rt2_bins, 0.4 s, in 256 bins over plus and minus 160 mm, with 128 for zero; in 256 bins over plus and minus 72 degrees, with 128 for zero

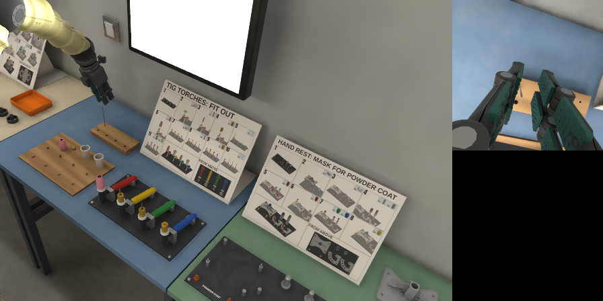R 860 57 154, 29 -4 -96, -1 -100 4, 22. Base. Camera 21 -1010 1026, 66 39 -64, 57 -81 10

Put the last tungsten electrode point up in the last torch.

0 127 128 111 128 128 128 212 128 128 128
